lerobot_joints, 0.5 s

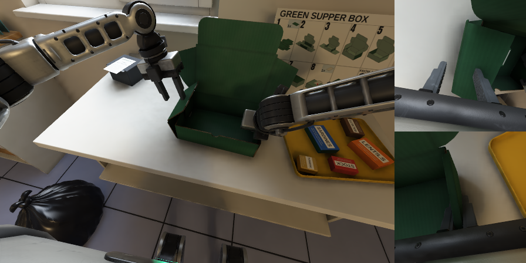R joints 102 26 -127 112 -128 62 -71, 484 -121 26, 54 -8 -84, -12 -99 1, 9. L joints 79 39 -75 84 94 -88 36, 502 153 110, -4 -29 -96, -13 -95 29, 50. Torso joints 359. Base. Camera 114 13 427, 63 11 -77, 17 -99 0
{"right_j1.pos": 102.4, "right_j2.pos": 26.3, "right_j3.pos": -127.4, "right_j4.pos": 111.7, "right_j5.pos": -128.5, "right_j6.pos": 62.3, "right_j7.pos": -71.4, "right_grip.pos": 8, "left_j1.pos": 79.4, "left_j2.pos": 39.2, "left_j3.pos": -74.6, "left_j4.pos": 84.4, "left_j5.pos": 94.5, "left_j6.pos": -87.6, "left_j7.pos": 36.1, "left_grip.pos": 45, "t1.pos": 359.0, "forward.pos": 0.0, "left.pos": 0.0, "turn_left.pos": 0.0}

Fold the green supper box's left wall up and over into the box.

{"right_j1.pos": 100.7, "right_j2.pos": 25.8, "right_j3.pos": -128.6, "right_j4.pos": 111.1, "right_j5.pos": -131.4, "right_j6.pos": 62.6, "right_j7.pos": -69.7, "right_grip.pos": 7, "left_j1.pos": 69.3, "left_j2.pos": 42.7, "left_j3.pos": -68.3, "left_j4.pos": 78.7, "left_j5.pos": 107.4, "left_j6.pos": -79.2, "left_j7.pos": 22.6, "left_grip.pos": 45, "t1.pos": 359.9, "forward.pos": 0.0, "left.pos": 0.0, "turn_left.pos": 0.0}
